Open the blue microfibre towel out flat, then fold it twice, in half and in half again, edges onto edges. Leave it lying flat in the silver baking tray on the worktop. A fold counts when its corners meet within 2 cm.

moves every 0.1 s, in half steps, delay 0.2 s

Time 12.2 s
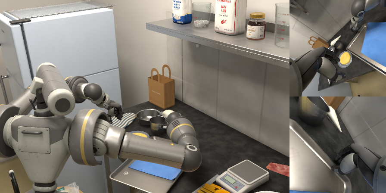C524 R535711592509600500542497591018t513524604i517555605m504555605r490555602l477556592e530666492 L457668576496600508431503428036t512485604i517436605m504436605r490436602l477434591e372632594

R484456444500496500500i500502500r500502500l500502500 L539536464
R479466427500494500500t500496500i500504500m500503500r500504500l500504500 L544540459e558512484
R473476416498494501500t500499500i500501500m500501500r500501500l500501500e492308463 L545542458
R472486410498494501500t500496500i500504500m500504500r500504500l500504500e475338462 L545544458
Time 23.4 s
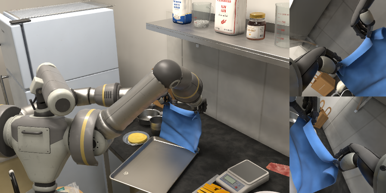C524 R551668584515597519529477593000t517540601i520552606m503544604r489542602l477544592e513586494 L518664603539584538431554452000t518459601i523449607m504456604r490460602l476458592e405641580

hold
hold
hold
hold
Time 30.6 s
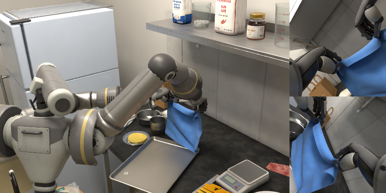C524 R551668585514598517526480594000t517540601i520552606m503544604r489542602l477544592e510583501 L523663609550576542436565459000t518458601i523449607m504456604r490460602l476458592e407645579

hold
hold
hold
hold
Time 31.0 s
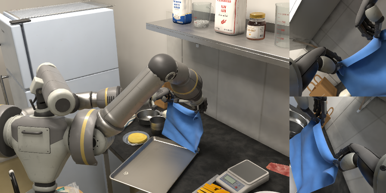C524 R551668585514598517526480594000t517540601i520552606m503544604r489542602l477544592e510583501 L523663609550576542436565459000t518458601i523449607m504456604r490460602l476458592e407645579

hold
hold
hold
hold
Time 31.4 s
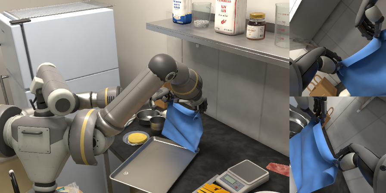C524 R551668585514598517526480594000t517540601i520552606m503544604r489542602l477544592e510583501 L523663609550576542436565459000t518458601i523449607m504456604r490460602l476458592e407645579

hold
hold
hold
hold
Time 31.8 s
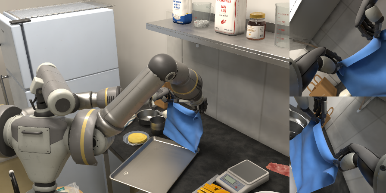C524 R551668585514598517526480594000t517540601i520552606m503544604r489542602l477544592e510583501 L523663609550576542436565459000t518458601i523449607m504456604r490460602l476458592e407645579

hold
hold
hold
hold
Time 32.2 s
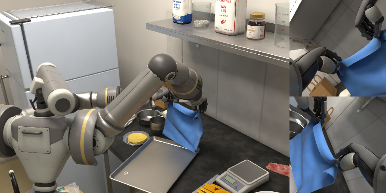C524 R551668585514598517526480594000t517540601i520552606m503544604r489542602l477544592e510583501 L523663609550576542436565459000t518458601i523449607m504456604r490460602l476458592e407645579

R504504511 L504506513507504489500
R505510522 L505514523511506482500
R497514522 L497526522508504487500
R487510511 L485526511503502495500e482520510
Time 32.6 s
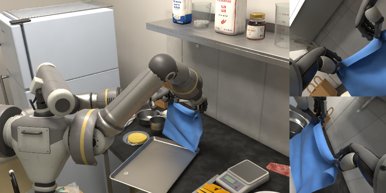C524 R552669587514598517526480594000t517540601i520552606m503544604r489542602l477544592e510584503 L524664612555571544440571463000t518458601i523449607m504456604r490460602l476458592e406649579

R479504494498498501500 L473516488494498508500e474492519
R473502481494498502500 L462508468485496519500e474472523
R470504472492498502500 L458510455481494525500e475462521
R469506468492496502500 L457510451479492528500
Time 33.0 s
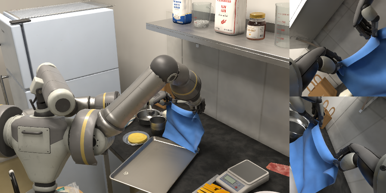C524 R549670587513598516525481595000t517540601i520552606m503544604r489542602l477544592e511585503 L520668611554572543438569461000t518458601i523449607m504456604r490460602l476458592e403651581

R466506460492496502500 L457510442478492530500
R463508457492496502500 L457512442476494531500
R462510453492496501500 L457514444478494530500
R464510453492498501500 L465514448480494529500e504474499
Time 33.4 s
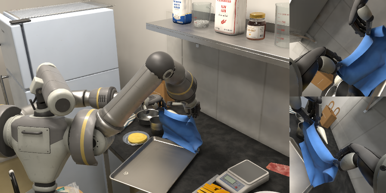C524 R542671580511599511524487596000t517540601i520552606m503544604r489542602l477544592e508581500 L510671600535587533429548449000t518459601i523449607m504456604r490460602l476458592e399644584

R477506467494498502500 L479508467487496519500
L494502487
hold
hold
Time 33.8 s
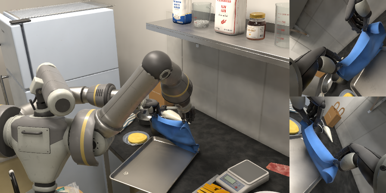C524 R535673572510599507522491597000t517540601i520552606m503544604r489542602l477544592e505578494 L503673591519595524424530442000t518459601i523449607m504456604r490460602l476458592e398639585

hold
hold
L500500500
L500500500
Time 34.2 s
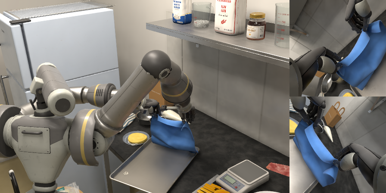C524 R535673572510599506522491597000t517540601i520552606m503544604r489542602l477544592e505578494 L503673591519595524424530442000t518459601i523449607m504456604r490460602l476458592e398639584

hold
L500498500
hold
hold
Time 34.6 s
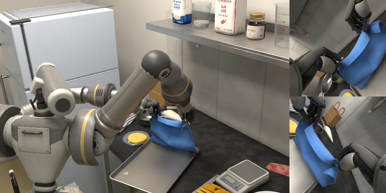C524 R535673572510599506522491597000t517540601i520552606m503544604r489542602l477544592e505578494 L503673591519595524424530442000t518459601i523449607m504456604r490460602l476458592e398639584

hold
R483508474496500501500 L486508475492496513500
R469518449494498502500 L472518450483494524500
R462524434492496501500 L467524435477492528500
